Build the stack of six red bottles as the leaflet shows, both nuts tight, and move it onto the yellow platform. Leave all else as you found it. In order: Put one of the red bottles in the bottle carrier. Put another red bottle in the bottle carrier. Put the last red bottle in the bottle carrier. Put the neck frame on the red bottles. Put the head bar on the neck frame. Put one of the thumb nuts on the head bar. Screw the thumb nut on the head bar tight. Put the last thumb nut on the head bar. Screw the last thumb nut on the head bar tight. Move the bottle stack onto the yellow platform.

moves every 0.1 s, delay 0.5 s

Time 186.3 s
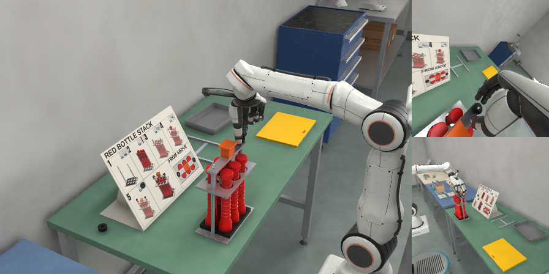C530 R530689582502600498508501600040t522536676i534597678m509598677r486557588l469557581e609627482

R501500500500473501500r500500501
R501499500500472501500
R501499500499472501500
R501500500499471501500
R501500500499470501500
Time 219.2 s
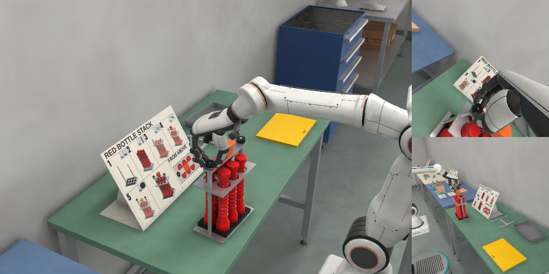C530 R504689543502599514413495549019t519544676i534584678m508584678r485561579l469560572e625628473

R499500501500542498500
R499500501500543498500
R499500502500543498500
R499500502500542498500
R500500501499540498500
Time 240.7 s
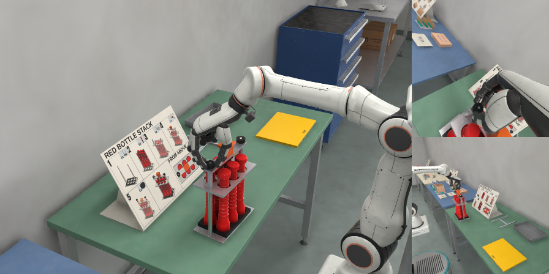C530 R505690543501600498402501519019t520545676i534585678m508587677r486558582l469558574e615627477

R501499500501529499500
R501499500501531499500
R501499500501534499500
R501499500500538499500
R501499500500540499500
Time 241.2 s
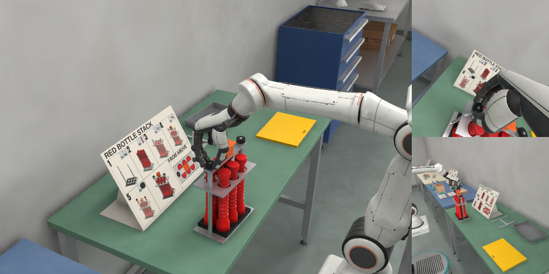C530 R505690543499600499425500566019t521546676i534586678m508587678r486560580l469560573e622628474

R500499501500542498500
R500499501499541498500
R500499501499541498500
R501499501499541498500
R501499500499541498500
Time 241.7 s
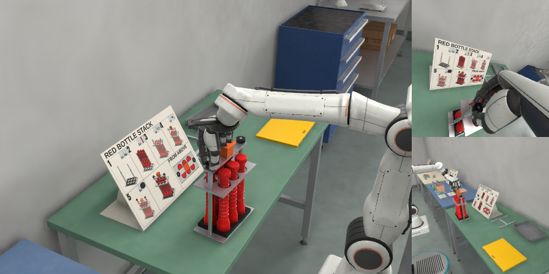C530 R505690543498600500480500598019t521545676i534585678m508586677r486561579l469560572e617627479

R501499501499536499500
R501499501499529499500
R501499501498518499500
R501499501498508499500
hold
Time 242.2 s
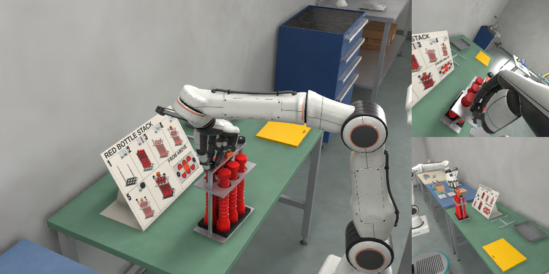C530 R505690543499600501556500583019t521545676i534585678m508586677r486561579l469560572e594628485

hold
R502499500499498500500t502519494i498489496m500490496
R502498500499496500500t501506499i499497499m500497499
R501499500500493500500t500499500i500501500m500501500
R501499500500489500500t500499500i500502500m500502500
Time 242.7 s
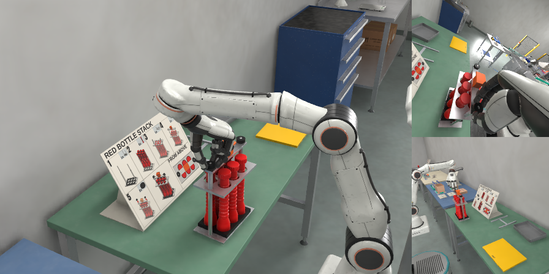C530 R505690543500600501583499556019t521545676i534585678m508586677r486561579l469560572e579633490

R502498500500481501500t500499500i500502500m500502500
R502497501500472501500t500498500i500502500m500502500
R502495500500465501500t500494500i500508500m500506500r500499502l500499502
R502495500500460501500t500492500i499509500m501508500r500496505l501497504
R502496499500457501500t500492500r500497509l501497508
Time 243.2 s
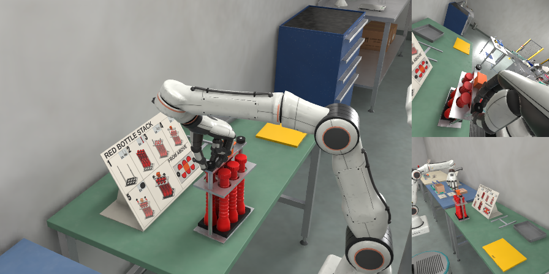C530 R505690543501600500578499563022t521543676i535587678m508588678r486561579l469560572e580632490

R502498499500457501500t500498500r500499506l501498505
R502499499500458502500r500500503
R502499500500458502500r500500503l500500502
R502498500500461502500
R501498500500463502500r500500503l500500502
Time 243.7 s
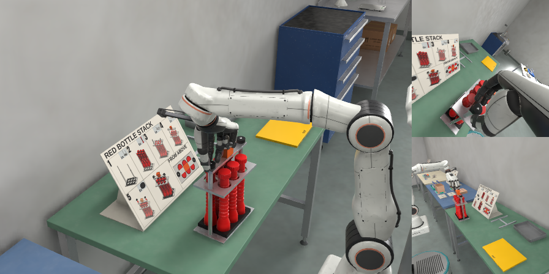C530 R505689543501600499527500596038t521536676i534595678m508595678r486558583l469557575e597628485

R501499500500467503500r500500503l500500502
R502499501500470503500r500500503l500500502
R502499501500472502500l501500502
R502498501500473502500r500499502
R501499501499473501500r500499501l501499501
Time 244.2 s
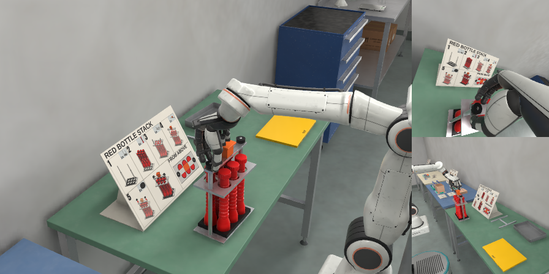C530 R505689543503600499452502587040t521535676i533597678m509597678r486558590l469556581e618627478

R501499501499473501500l500499501
R501500500499472501500
R501499500499471501500
R501500501499471501500
R500500501499469500500
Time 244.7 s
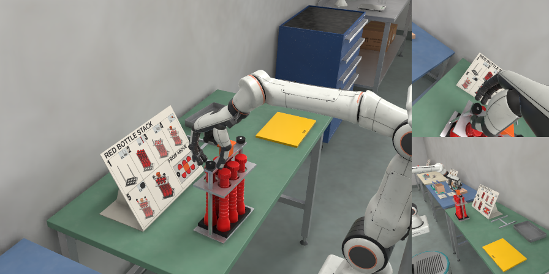C530 R505689543501600500412501548040t521535676i533597678m509597678r486557594l470556584e622628474

R500500500499466500500
R500500500498463500500
R501500501498460499500
R500500500498458499500
R500501500498458499500
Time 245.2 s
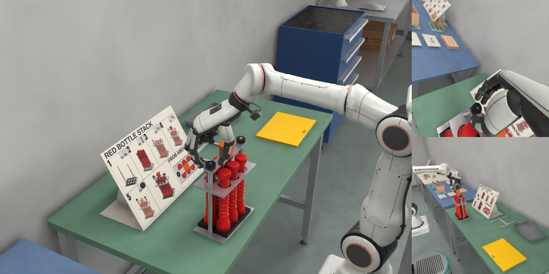C530 R505689543500600501400500496040t521535676i533597678m509597678r486557594l470555584e614627477

R500503500498461498500
R500503500498468498500
R500502499498478498500
R500501499499490498500
hold
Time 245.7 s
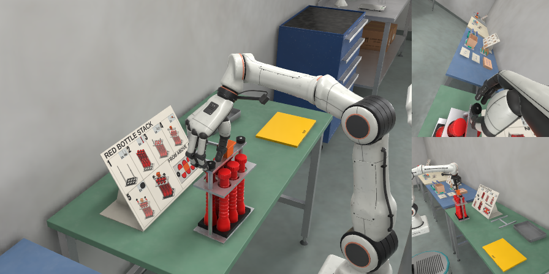C530 R505689543499600501429500429040t521535676i533597678m509597678r486557594l470555584e599628493

hold
hold
R503498500500501500500t500503500i500496500m500495500
R503498500500503500500t500509500i500490500m500490500
R503499500500504500500t500511500i500488500m500488500
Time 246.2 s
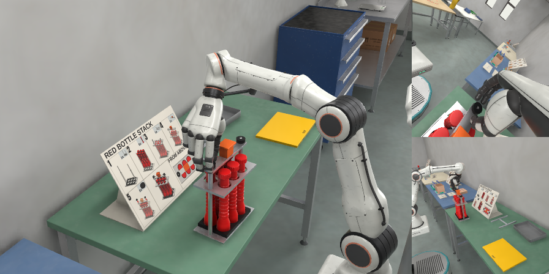C530 R504690543500600500465500406040t521535676i533597678m509597678r486557594l470555584e586633504

R502499500500504500500t500510500i500490500m500495500
R502499500499508500500t500498500i500499500
R502500500500515500500t502509497i499495498m500495497r500500498l501500499
R502500500500523500500t503521493i498490496m499489495r500500496l501501496
R502499500501530501500t504530490i497485495m499485493r500500496
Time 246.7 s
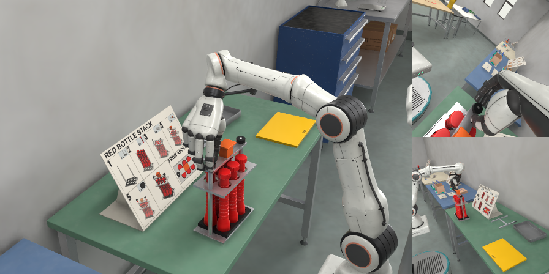C530 R505690543500600500463500407033t521538676i534593678m509593678r486557594l470555584e586633504

R501499500501535501500r500500496l501501496
R501499500501539501500i498485495m500485494r500500496l501501496
R501499500502540501500r500500496
R501499500502538502500r500501496l500501497
R501499500502537502500t504529490i497486495r500501496l500500497
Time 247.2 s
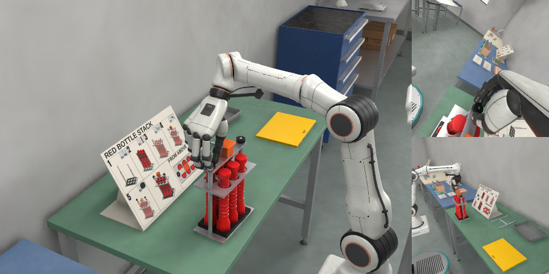C530 R505690543502600499437500422022t521544676i534587678m509588678r486557591l470556582e592631500

R501499500502534501500
R501498500502532501500r499501496l500501497
R501498501502529501500
R502499501502528500500
R502499501502527500500r500502498l500501499
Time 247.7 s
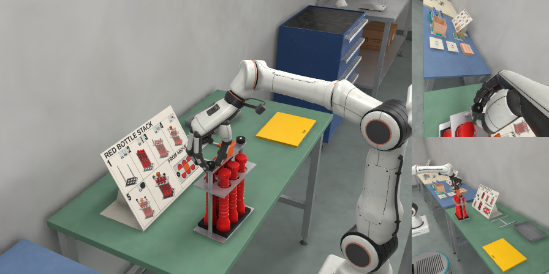C530 R505690543501600498402501482021t521544676i535586678m510587677r486557585l470557577e607627484

R501499500501528500500
R502499500501527500500
R502499500501528499500r499502499
R501499501501529499500
R501499501501531499500
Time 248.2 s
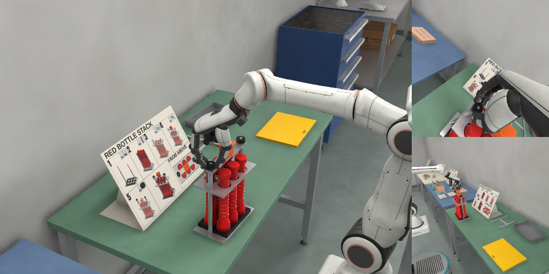C530 R505690543501600499408501539021t522544676i534586678m510587678r486558581l469558573e619627474

R501499501501534499500
R501499502500538499500
R501499502500541499500
R501499502500542499500
R500499501500541498500
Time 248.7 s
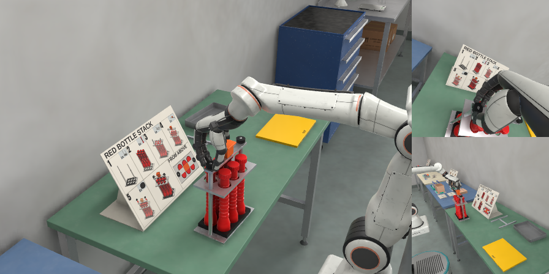C530 R505690543500600499441500581021t522544676i534586678m510587678r485561580l469559573e623628475

R500499501499541498500
R500499501499541498500
R501499502499541498500
R501499501499536498500
R501499501499529499500
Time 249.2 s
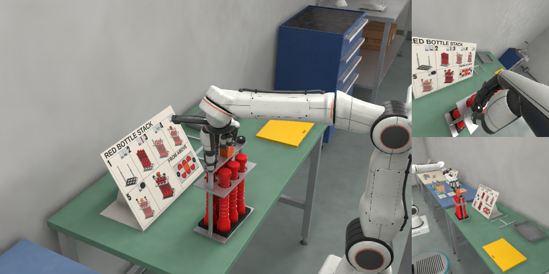C530 R505690543498600500512500599021t522544676i534586678m510587678r485561580l469559573e609627481

R501499501499518499500
R502499502498507499500
hold
R502498501499500500500
hold
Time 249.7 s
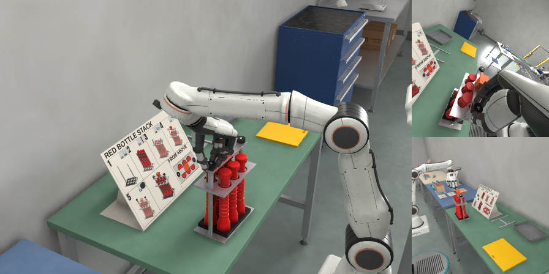C530 R505690543500600501575499566021t522544676i534586678m510587678r485561580l469559573e585631488

Rt503528491i497487496
R502498501500499500500t501514496i499494498m499493497
R502498501500497500500t500499500i501500500m500500501
R502498501499494500500i500501500m500501500
R502499501499491500500t500499500i500502500m501502500
R502498500500485500500t500499500i499503500m500503500
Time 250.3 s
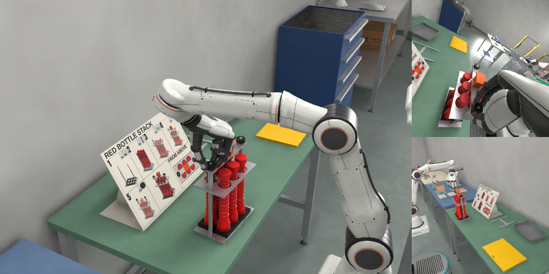C530 R505690543500600500582500557021t521544676i534586678m510587678r485561580l469559573e579633490

R502497500500476500500t500498500i500504500m500504500
R502496500500468501500t500494500i500509500m500508500r500500504l500500503
R502496499500462501500t500493500r500499506l500499505
R502496499500458501500t500496500m500505500r500497510l500498504
R502498499500457502500t500501500m499502500l501497507
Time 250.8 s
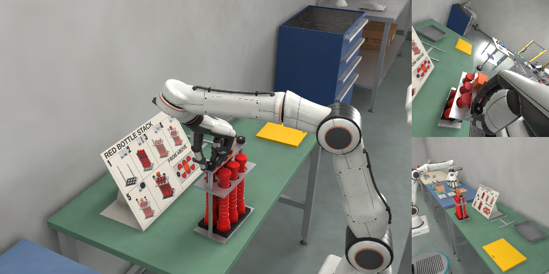C530 R505690543501600500575500566026t521540677i534587678m510589678r485561580l469559573e581632490

R502499499500457502500t500502500r500500505l501499504
R502499499500457502500r500500503l501500504
R502499499500459502500r500500503l501500502
R502499499500463502500l500500502
R502499499500465502500r500499502l500499502
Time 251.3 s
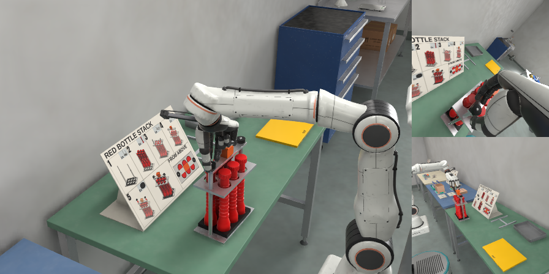C530 R505689544502600499518500598042t521534677i534597678m510597678r485559588l469558577e600627484

R501499500500468502500
R501499501499471502500l501499501
R501499501499472502500
R501499501499473502500l501500501
R501499501499473502500
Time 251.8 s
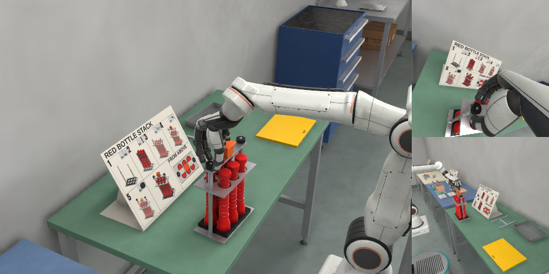C530 R505689543502600500445502584040t521535677i534597678m509598678r485558593l469557583e620627477

R501500501499472501500
R501499501500472501500
R500500500499471501500
R500500500498470501500
R500500501498467500500
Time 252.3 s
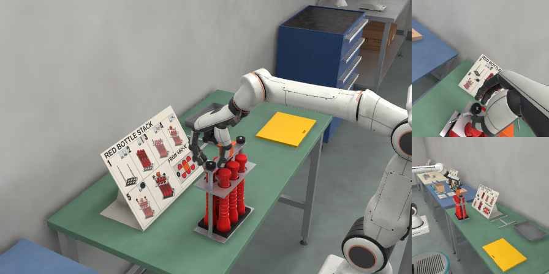C530 R505689543502600500409501542040t521535677i534597678m509598678r486557594l470556584e621628474

R501500501499464500500
R501500500499461500500
R500500500498459499500
R500501501498457499500
R500502501498458499500
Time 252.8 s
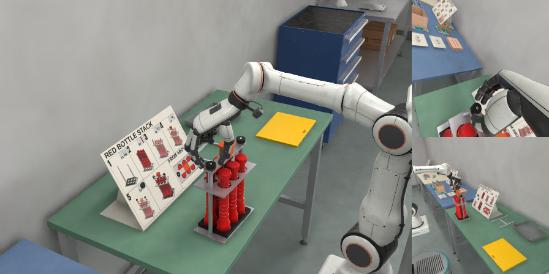C530 R505689543500600501401501488040t521535677i534597678m509598678r486557594l470556585e613627479

R500503500498465499500
R499503499498474498500
R500502499498485498500
hold
hold
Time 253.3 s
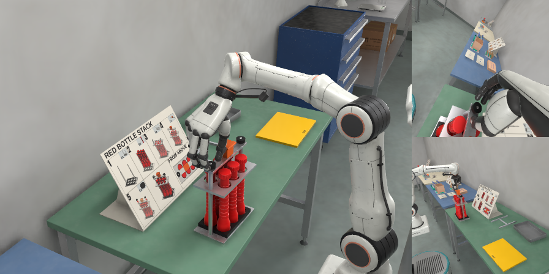C530 R505689544499600502436501423040t521535677i534597678m509598678r486557594l470556585e597629495

R501499499
Rt500502500i500498500m500497500
R501499498500501500500t500508500i500493500m500492500
R501498497500503500500t500512500i500489500m500488500
R501498498500503500500t500512500i500488500m500488500
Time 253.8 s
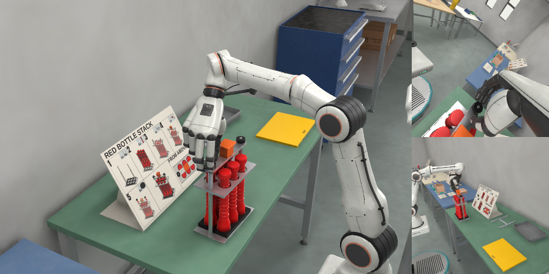C530 R505690543500600500465500406040t521535677i534597678m509598678r486557594l470556585e586633505

R501499499500504500500t500502499i499500500m500499499
R501500499500509500500t501512495i499499498m500496496r500500497l500500497
R501500499500514500500t503524491i498494496m500491494r500500496l501500496
R501499499500521501500t504529490i498489496m499488495r500500496
R501498498501529501500t504527491r500500496l501501496
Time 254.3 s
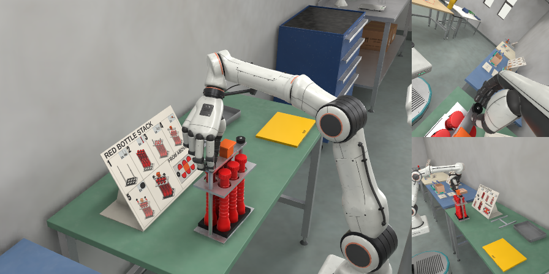C530 R505690543501600500462500407025t521542677i534588678m509589678r486557594l470556585e586633504

R501498498501535501500t504527491i498488497m499488496r500500496
R501498498501540501500r500501496l501501497
R501498498501541502500t504528491r500501496l500501497
R502498498502538502500r500501496l500501497
R501498499502536501500
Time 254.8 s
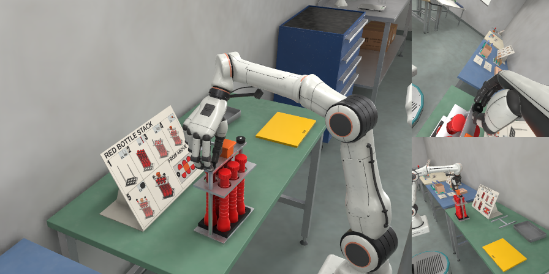C530 R505690543501600499439500421021t521545675i533587677m508587677r486557590l470556581e591631500

R500498499502534501500i498488496r500501496l500501497
R500498499502532501500
R500498499502529501500
R500499499501529501500m500489495r500502498l500501499
R500499499501528500500
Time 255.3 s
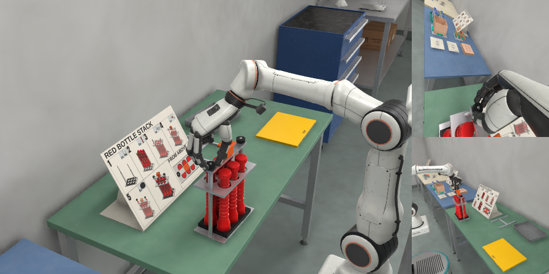C530 R505690543502600499402501481020t520545676i533587677m508587677r486558584l470558576e608627484

R500499499501527500500
R500499499502527500500
R500499499502528500500
R500499499501529499500
R500499500501531499500
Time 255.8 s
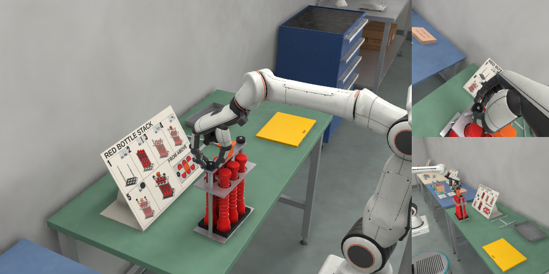C530 R505690543500600498408501538020t520546676i534587677m508587677r486560580l469559573e619627474

R500499500501534499500
R500499500500538499500
R500499501500540499500
R500499501500542498500
R500499501500542498500
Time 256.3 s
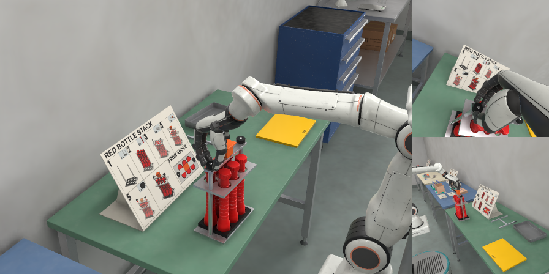C530 R505690543500600499440500580019t521546676i534587677m508587677r486560580l469560573e623628475

R501499501500541498500
R501499501500542498500
R501499501499542498500
R501499501499537499500
R501499501499530499500
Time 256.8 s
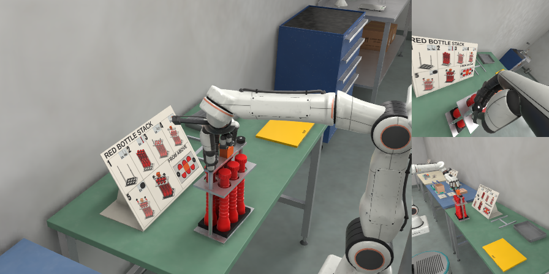C530 R505690542499600500510500600019t521546676i534587677m508587677r486560580l469560573e610627481

R501499501499519499500
R501499501499508499500t502526490r499501499
hold
hold
hold
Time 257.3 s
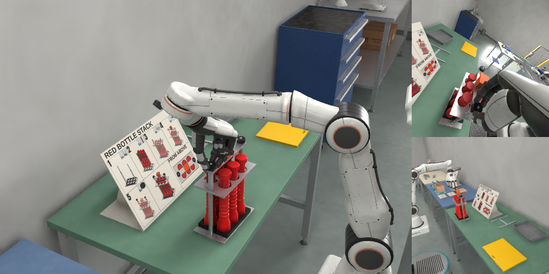C530 R505690542499600501575500567019t521546676i534587677m508587677r486560580l469560573e585631488

hold
R502498501
R503497502
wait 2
R502498501
hold
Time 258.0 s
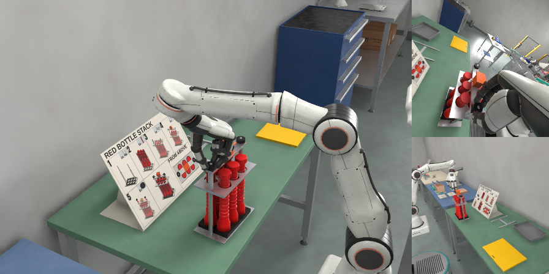C530 R505690542500600500582500557019t521546675i534587677m508587677r485561579l469560573e579633490

Rt502513496i499493498m500494498
R502498502500498500500t501500500i500500501m500499500
R502497502500495500500t500499500i500501500m500501500
R502497501500491500500t500499500i500502500m500502500
R501497501500485500500t500500499i500503500m500503500
R502497500500477501500t500499500i500503500m500503500
R502496500500469501500t500494500i500507500m500508500r500498505l501497503
R503495500500462501500t500493500m501507500l500498504
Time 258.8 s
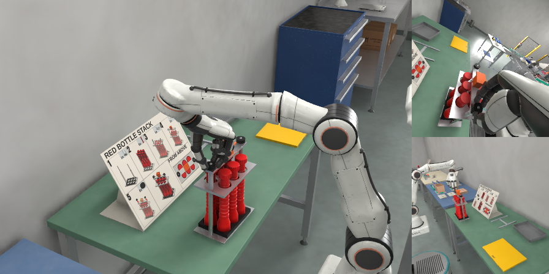C530 R505690543501600500581500558021t521544676i534587678m508587677r485561579l469560573e580633490

R502496499500458501500t500493500i500505500r500498510l501497508
R502497498500457502500t501498500r500499507l500499505
R502498499500457502500r500500505
R502499500500458502500i500501500r500500503l501500502
R502499500500459502500r500500503l501500502
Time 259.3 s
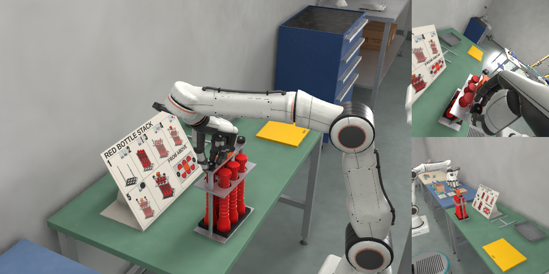C530 R505689543501600499556500583030t521540676i534592678m508592677r486560580l469559573e590629487

R502498500500462503500l501500502
R501498500500465503500r500499502l500500503
R501498500500469502500
R501499500500472502500l500499502
R502499500500472502500
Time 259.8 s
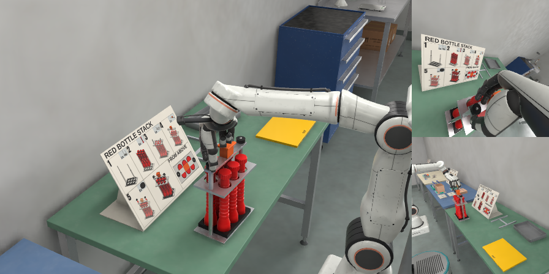C530 R505689543502600499479502598040t521535676i534597678m509597677r486558590l469556581e614627480

R502499501500472502500
R501499501499472501500
R501500501499473501500
R500500500499472501500
R500499500499471501500
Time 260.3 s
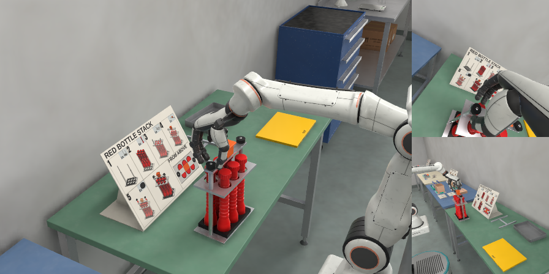C530 R505688543502600500424502565041t521535676i534597678m509597677r486557593l469556584e622628474

R500499501498470501500
R501500500498468500500
R501501500499464500500
R501500500499461500500
R501500500498459499500
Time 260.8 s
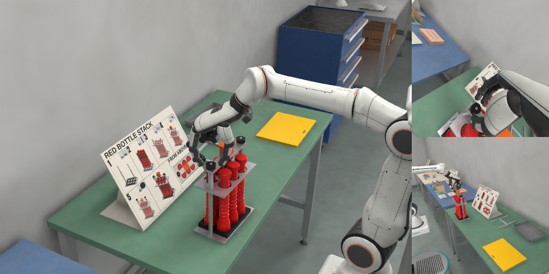C530 R505688543501600501403501524041t521535676i534597678m509597677r486557593l469555585e617627475

R500502500498459498500
R500503500498458498500
R500503500498464498500
R499503499498472498500
R500502499498484498500
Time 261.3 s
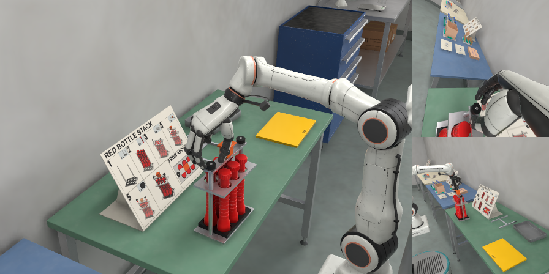C530 R505688543499600502411500455041t521535676i534597678m509597677r486557593l469555585e605627487

hold
R501500499
hold
R501499499500500500500
hold
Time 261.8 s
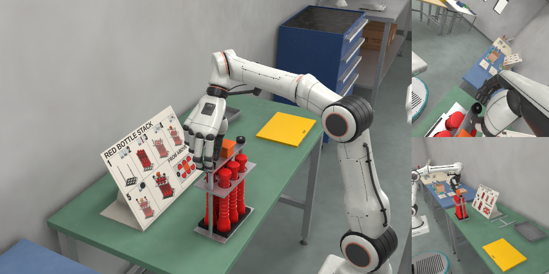C530 R505689543499600501460501408041t521535676i534597678m509597677r486557593l469555585e588632503

Rt500503500i500497500m500497500
R501500499500502500500t500508500i500491500m500491500
R501500500500503500500t500510500i500489500m500489500
R502499500500503500500t500510500i500489500m500489500
R502499500500506501500t500497500i500496500m500496500
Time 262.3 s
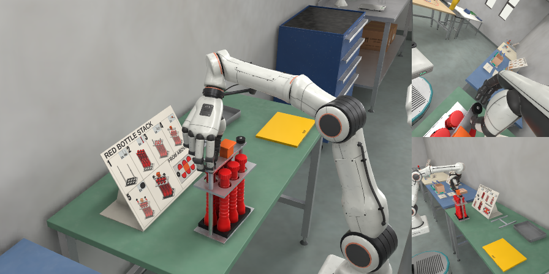C530 R505690543501600500465500407041t521535676i534597678m509597677r486557593l469555585e586633505

R501499500500511501500t501506499i499497499m500498499r500500499l501500499
R501500500500517500500t502518494i498493497m499493496r500500496l501501497
R502499500500525500500t504530490i497488495m499488494l501501496
R502499500501532501500t503529490i497487495m499488494r500500496l501501496
R501499499501537501500t503529490i497484495m500487494r500500496l501501496
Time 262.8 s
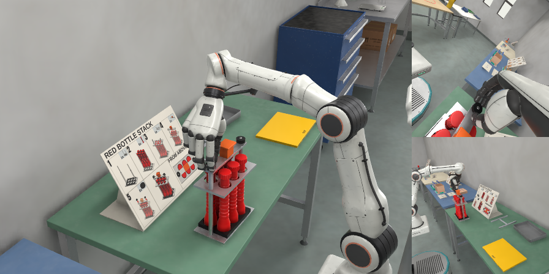C530 R505690543501600500462500408025t522542676i534589678m509588678r486557593l469555585e587633504

R501498499501540501500t503528491r500501496
R501498499501539502500m500487495r500501496l500501497
R502498499502538502500i498485495r500501496l500501497
R502498499502535501500
R501498499502533501500r500501496l500501497
